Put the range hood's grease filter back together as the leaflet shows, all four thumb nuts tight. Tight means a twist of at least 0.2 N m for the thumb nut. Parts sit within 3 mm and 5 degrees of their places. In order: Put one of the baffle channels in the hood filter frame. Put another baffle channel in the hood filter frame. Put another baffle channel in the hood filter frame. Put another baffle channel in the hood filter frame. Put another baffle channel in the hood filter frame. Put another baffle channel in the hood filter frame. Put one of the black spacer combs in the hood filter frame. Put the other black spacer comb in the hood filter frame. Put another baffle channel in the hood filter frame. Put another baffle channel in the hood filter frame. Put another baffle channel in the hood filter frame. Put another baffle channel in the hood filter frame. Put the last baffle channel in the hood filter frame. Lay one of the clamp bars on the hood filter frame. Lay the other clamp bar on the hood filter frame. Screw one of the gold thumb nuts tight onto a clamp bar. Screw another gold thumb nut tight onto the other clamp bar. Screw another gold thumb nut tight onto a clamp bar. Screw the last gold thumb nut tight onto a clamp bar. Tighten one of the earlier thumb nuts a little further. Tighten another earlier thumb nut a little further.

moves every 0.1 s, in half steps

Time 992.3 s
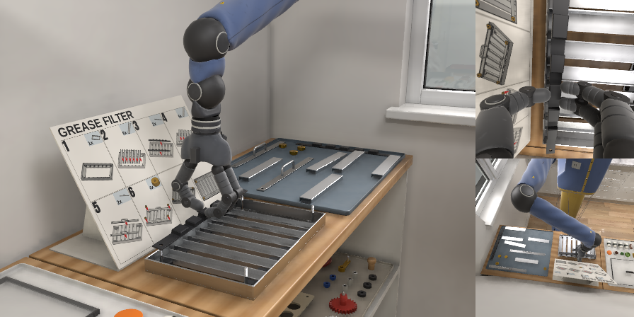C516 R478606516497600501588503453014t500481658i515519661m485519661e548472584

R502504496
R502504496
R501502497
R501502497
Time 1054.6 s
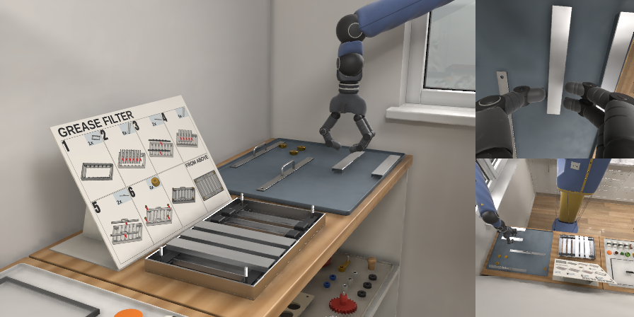C516 R579608647500600499586500450030t500473659i515526660m485526660e675472640

R536498553e539526497
R527498539
R515496526
R510498510
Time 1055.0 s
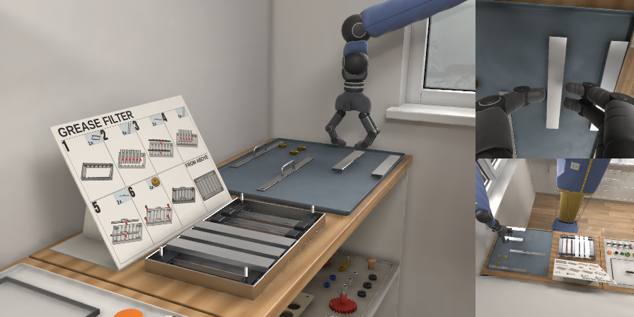C516 R584608655500600500586500449030t500473659i515526660m485526660e681475639

hold
hold
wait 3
R499494496
hold
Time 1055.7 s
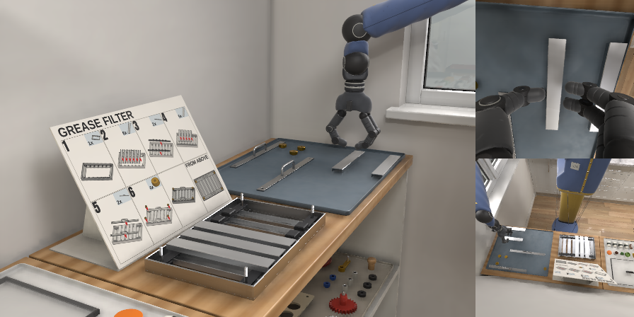C516 R585608655500600500586500449030t500473659i515526660m485526660e682475639

hold
hold
R500512500t500498500i500502500m500502500e490500502
R501526502500498500500e485504503
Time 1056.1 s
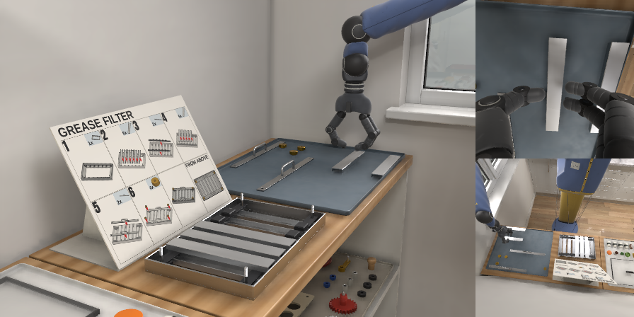C516 R584609655500600500586500449031t500473659i515526660m485526660e681475639

R502532499e488508504
R503530498
R499522498
R501514497
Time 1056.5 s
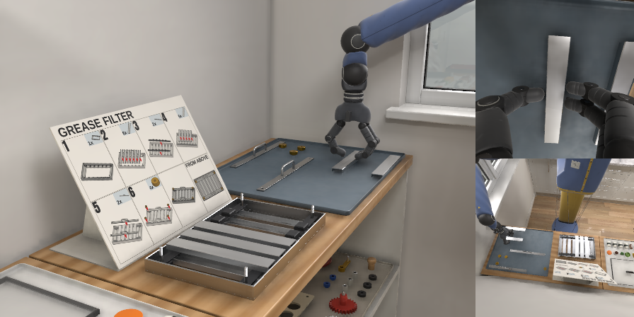C516 R585617656500600500587500450034t500471659i515528660m485528660e678477640

R501506494
R499498496
hold
hold
Rt500505500i500495500m500496500
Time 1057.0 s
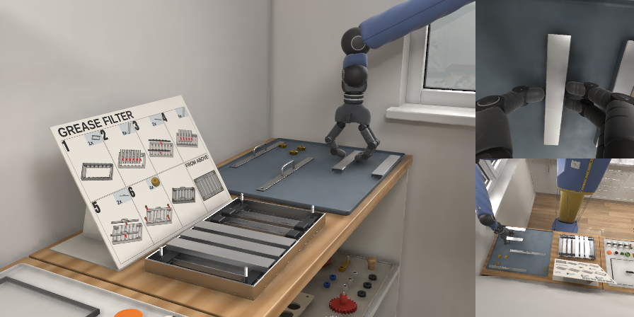C516 R585617656500600500587500450034t500471659i515528660m485528660e678477640

Rt500506500i500488500m500489500
Rm500489500
Rt500499499i500499499m500500499
R501500497t500503497i500499498m500500498
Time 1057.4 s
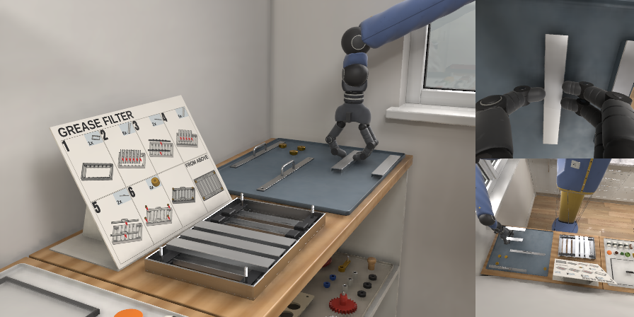C516 R585617656500600500587500450026t500473660i515522661m485522660e678477640

Rt500504497
Rt500505498i500498499m500498499
Rt500505498i500497499m500497499
R502494496m500496499
R502472496t500506498i500496499
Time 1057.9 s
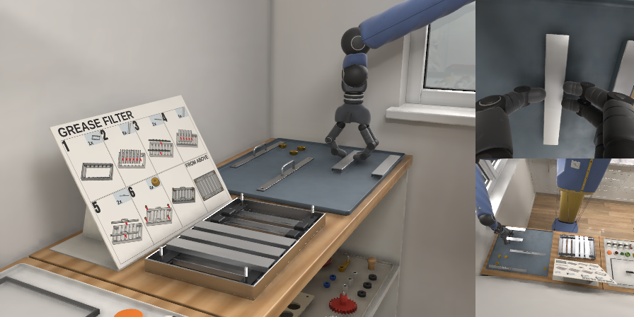C516 R585617656500600500587500450026t500474659i515523660m485523660e678477640

R497448492t500506497
R485434471500494500500t500507497i500495498m500495498
R471434447500486500500
R456450429500480500500t500508496i500494497m500493497e468478503
